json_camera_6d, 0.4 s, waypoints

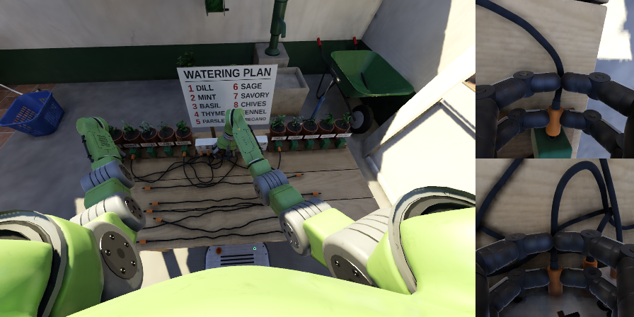R -84 -8 829, -30 61 74, -95 -12 -29, 0, tips 18 -8 131, 18 6 131, -18 11 130, -18 -12 130. L -629 26 810, -26 58 77, -95 -3 -30, 0, tips 19 12 131, 18 -3 132, -18 -11 130, -18 12 130. Base. Camera 744, 0 -53 -85
{"right": {"position": [-0.084, -0.008, 0.829], "rotation": [0.090, 0.785, -0.613, -0.951, -0.116, -0.288], "gripper": 0.000, "thumb": [0.018, -0.008, 0.131], "index": [0.018, 0.006, 0.131], "middle": [-0.018, 0.011, 0.130], "ring": [-0.018, -0.012, 0.130]}, "left": {"position": [-0.629, 0.026, 0.810], "rotation": [0.150, 0.813, -0.563, -0.952, -0.033, -0.303], "gripper": 0.000, "thumb": [0.019, 0.012, 0.131], "index": [0.018, -0.003, 0.132], "middle": [-0.018, -0.011, 0.130], "ring": [-0.018, 0.012, 0.130]}, "base": [0.000, 0.000, 0.000]}

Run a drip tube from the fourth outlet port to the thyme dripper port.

{"right": {"position": [-0.085, -0.006, 0.829], "rotation": [0.089, 0.784, -0.615, -0.951, -0.118, -0.288], "gripper": 0.000, "thumb": [0.018, 0.012, 0.114], "index": [0.018, -0.022, 0.106], "middle": [-0.018, -0.017, 0.108], "ring": [-0.018, 0.017, 0.108]}, "left": {"position": [-0.630, 0.017, 0.814], "rotation": [0.150, 0.813, -0.563, -0.952, -0.034, -0.303], "gripper": 0.000, "thumb": [0.018, -0.008, 0.115], "index": [0.018, 0.026, 0.104], "middle": [-0.018, 0.018, 0.108], "ring": [-0.018, -0.019, 0.107]}, "base": [0.000, 0.000, 0.000]}
